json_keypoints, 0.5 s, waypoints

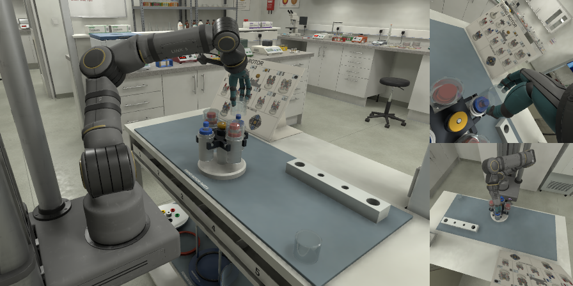R 468 66 218, 0 0 -100, 92 40 0, 43, tips 13 9 105, 18 66 105, 3 65 105. Base. Camera -66 -589 462, 51 75 -42, 83 -56 1
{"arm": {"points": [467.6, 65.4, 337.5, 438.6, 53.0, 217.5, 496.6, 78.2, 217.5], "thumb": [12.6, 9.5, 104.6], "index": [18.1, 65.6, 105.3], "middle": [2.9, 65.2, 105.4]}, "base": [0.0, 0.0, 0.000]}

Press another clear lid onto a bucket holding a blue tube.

{"arm": {"points": [467.0, 62.5, 317.3, 444.7, 52.3, 197.3, 488.9, 72.3, 197.2], "thumb": [13.7, 29.6, 101.5], "index": [17.7, 52.3, 103.1], "middle": [3.5, 57.3, 103.9]}}
